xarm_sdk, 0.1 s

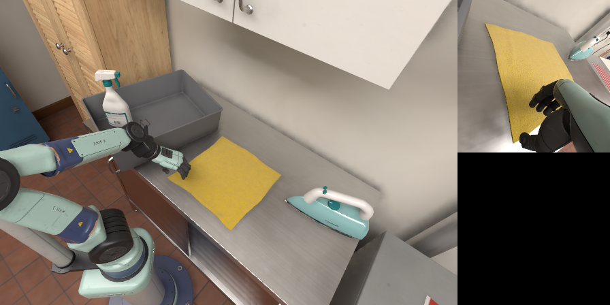R 198 254 49, 3 1 -100, 100 0 3, 45, tips 15 17 124, 21 76 126, 4 77 125, -13 77 122, -28 79 110. Camera 290 -301 807, 12 64 -76, 99 -9 8
arm.set_servo_cartesian([197.7, 253.7, 48.9, 178.2, -0.3, 90.2])
arm.set_gripper_position(395)
arm.move_thumb(14.9, 16.8, 124.3)
arm.move_index(21.0, 76.3, 125.7)
arm.move_middle(3.7, 76.5, 125.1)
arm.move_ring(-12.6, 76.9, 121.9)
arm.move_little(-27.7, 79.0, 109.5)

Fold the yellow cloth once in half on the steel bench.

arm.set_servo_cartesian([196.8, 252.8, 21.0, 178.2, -0.4, 90.2])
arm.set_gripper_position(397)
arm.move_thumb(14.9, 16.9, 124.3)
arm.move_index(21.1, 76.3, 125.8)
arm.move_middle(3.7, 77.4, 125.1)
arm.move_ring(-12.6, 77.0, 121.9)
arm.move_little(-28.2, 78.8, 109.5)
